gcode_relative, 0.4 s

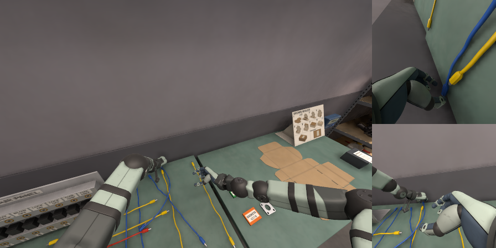R 480 0 1032, -15 83 -53, 98 18 0, 29, tips 12 11 105, 12 68 106, 5 37 62, -9 34 56. L 668 247 849, 34 40 -85, -76 65 0, 18, tips 13 -18 105, 13 -61 105, 5 -37 63, -9 -34 56. Base. Camera 144 9 1586, 81 9 -58, 11 -99 0

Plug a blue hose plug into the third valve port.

T1 G91 G1 X0.0 Y0.0 Z0.0 A0.0 B0.0 C0.0 S28.4
T2 G91 G1 X-0.1 Y-0.2 Z-8.8 A0.1 B-0.4 C0.3 S18.0
